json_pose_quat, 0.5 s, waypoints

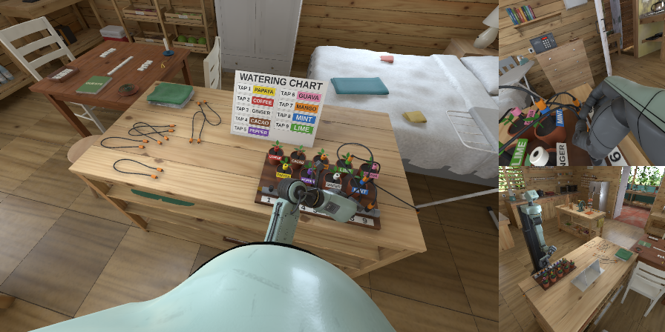R 523 -239 910, 66 -44 -61, -55 -84 1, 0, tips 23 43 130, 25 65 132, 8 52 82, -13 49 73. Base. Camera 102 18 1548, 59 15 -79, 25 -97 0
{"arm": {"position": [0.523, -0.239, 0.910], "rotation": [0.130, 0.861, -0.253, 0.422], "gripper": 0.000, "thumb": [0.023, 0.043, 0.130], "index": [0.025, 0.065, 0.132], "middle": [0.008, 0.052, 0.082], "ring": [-0.013, 0.049, 0.073]}, "base": [0.000, 0.000, 0.000]}

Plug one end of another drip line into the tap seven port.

{"arm": {"position": [0.523, -0.239, 0.906], "thumb": [0.023, 0.051, 0.126], "index": [0.027, 0.056, 0.127], "middle": [0.008, 0.053, 0.076], "ring": [-0.013, 0.051, 0.068]}}
